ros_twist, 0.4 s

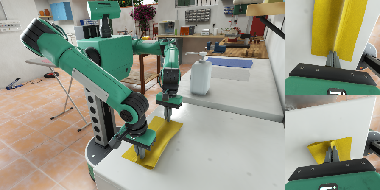R 610 -488 17, -3 13 -99, -100 -3 3, 2. L 602 -237 18, -2 -9 -100, -100 -4 2, 2. Camera 869 -847 456, -50 76 -42, 85 53 -6

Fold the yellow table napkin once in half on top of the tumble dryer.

right_twist: {linear: {x: 0.002, y: 0.000, z: -0.022}, angular: {x: 0.01, y: 0.01, z: 0.00}}
right_gripper: {position: 0.004}
left_twist: {linear: {x: 0.001, y: 0.000, z: -0.021}, angular: {x: 0.00, y: 0.00, z: 0.00}}
left_gripper: {position: 0.004}
